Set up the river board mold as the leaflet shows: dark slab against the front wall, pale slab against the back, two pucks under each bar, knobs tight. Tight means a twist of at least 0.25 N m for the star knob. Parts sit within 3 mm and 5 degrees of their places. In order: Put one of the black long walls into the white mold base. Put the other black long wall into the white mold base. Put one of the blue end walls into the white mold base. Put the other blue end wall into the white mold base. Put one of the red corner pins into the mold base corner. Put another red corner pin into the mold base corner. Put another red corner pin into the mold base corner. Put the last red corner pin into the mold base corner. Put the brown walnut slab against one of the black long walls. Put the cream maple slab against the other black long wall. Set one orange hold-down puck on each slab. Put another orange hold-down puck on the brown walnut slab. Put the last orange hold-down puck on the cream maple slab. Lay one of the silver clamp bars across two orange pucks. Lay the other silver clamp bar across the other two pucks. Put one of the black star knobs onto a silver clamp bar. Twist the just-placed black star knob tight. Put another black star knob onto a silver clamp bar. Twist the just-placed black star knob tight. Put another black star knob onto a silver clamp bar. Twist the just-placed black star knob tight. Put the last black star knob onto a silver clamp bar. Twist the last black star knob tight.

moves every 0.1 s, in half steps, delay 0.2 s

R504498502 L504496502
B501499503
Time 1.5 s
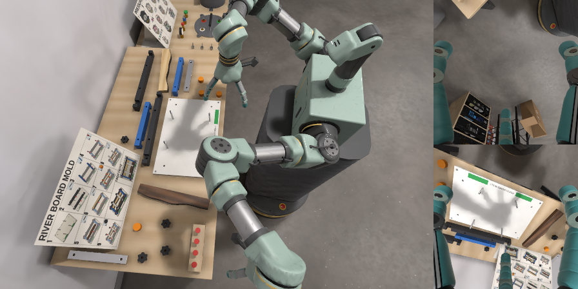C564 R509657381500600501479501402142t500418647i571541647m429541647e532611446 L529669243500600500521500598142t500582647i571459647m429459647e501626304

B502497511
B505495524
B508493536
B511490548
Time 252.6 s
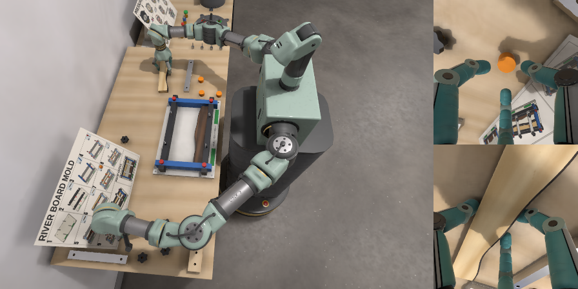C564 R423743496500600500600500504049t500452647i517513648m475514647e494681492 L415731272500600500443500418047t500532647i527484647m473484647e486670263

Rt500501500i493493498
Rt500501500i493493498
Rt500501500i493493498
Rt500501500i493493498
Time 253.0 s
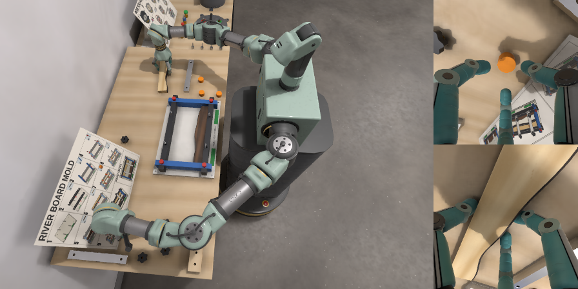C564 R423743496500600500600500504047t500450647i513511648m475514647e494681492 L415731272500600500443500418047t500532647i527484647m473484647e486670263

Rt500501500i493493498
Rt500501500i495493498m501500500
Rt500514498i484487488m516491493
Rt500529494i471480474m530483483
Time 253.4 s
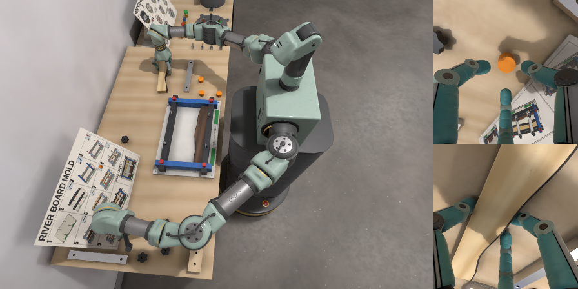C564 R423743496500600500600500504046t500449647i509509649m475514647e494681492 L415731272500600500443500418047t500532647i527484647m473484647e486670263

Rt500539489i466476462m535480473
Ri474476469m524485482
Rt500539488i473475470m525484481
hold
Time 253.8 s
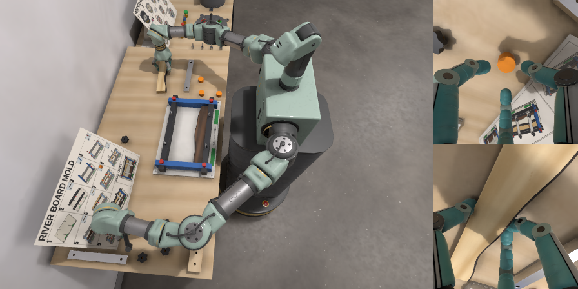C564 R422743496500600500600500504031t500451646i499508643m489508641e494681492 L415731272500600500443500418047t500532647i527484647m473484647e486670263

R504494500
R504488500
R504480500
R503470499
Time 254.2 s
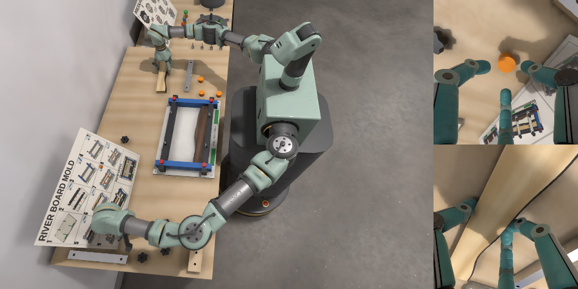C564 R423743496500600500600500504031t500451646i498508644m489508642e494681492 L415731272500600500443500418047t500532647i527484647m473484647e486670263

R505460498i475474469m526484479
R505450498
R505440498
R505430498
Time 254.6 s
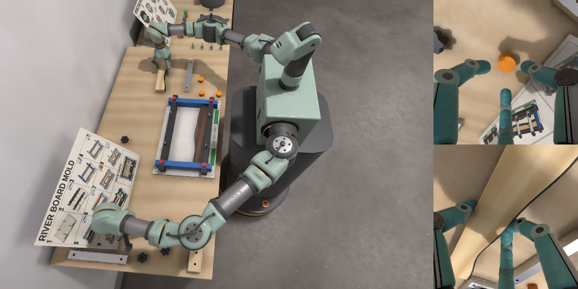C564 R423739496500600500600500504031t500451646i498508644m488508642e494679493 L415731272500600500443500418047t500532647i527484647m473484647e486670263

R505420498
R508412498t500537489i475473470
R508408493
R510408485
